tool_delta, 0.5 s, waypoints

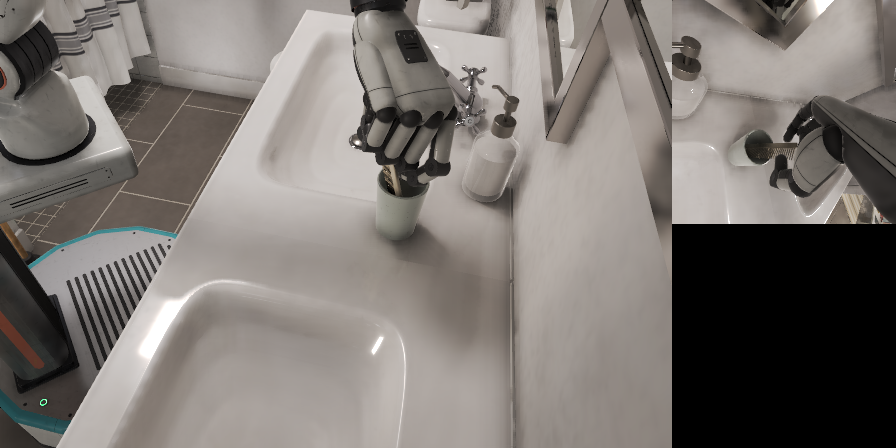R 90 455 504, -17 98 -12, 55 0 -84, 16, tips 24 40 155, 25 91 157, 9 64 89, -14 61 79, -31 59 72. Camera 588, 3 75 66, 100 -4 0

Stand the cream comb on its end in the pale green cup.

R500500500500500500506t499496500i499505500m500497512r500496511l502496506
